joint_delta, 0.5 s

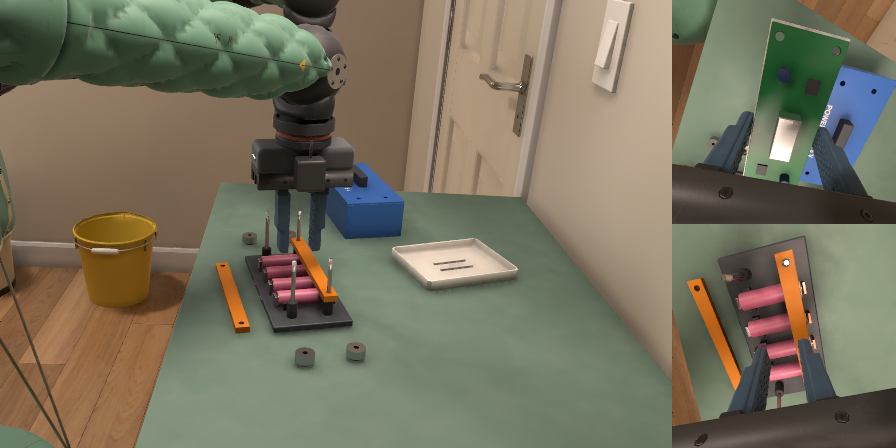R joints -41 122 46 120 110 -78 -51, 647 -334 71, 1 0 -100, 98 20 1, 28. L joints 109 25 -91 107 -72 92 4, 661 -51 133, -1 0 -100, 98 21 -1, 57. Torso joints 455. Camera 599 -1126 416, 11 92 -38, 99 -9 7

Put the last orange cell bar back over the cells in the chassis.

R539432487578479469528500 L500500500499500500499497
